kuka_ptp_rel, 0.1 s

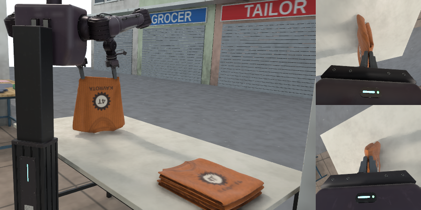R joints 109 28 -112 100 -72 -4 30, 543 -119 369, 30 -6 -95, -73 -66 -19, 6. L joints 111 23 -109 125 -70 -7 141, 404 37 368, 30 -6 -95, 74 65 19, 4. Torso joints 933. Base. Camera -1197 -812 524, 96 22 -18, 23 -97 5

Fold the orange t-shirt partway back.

R: PTP_REL {A1 -0.15, A2 0.59, A3 0.42, A4 0.93, A5 -0.07, A6 -0.71, A7 2.44}
R: GRIP(0.0)
L: PTP_REL {A1 0.21, A2 0.88, A3 -0.28, A4 0.07, A5 0.28, A6 -0.02, A7 -2.43}
L: GRIP(5.6)
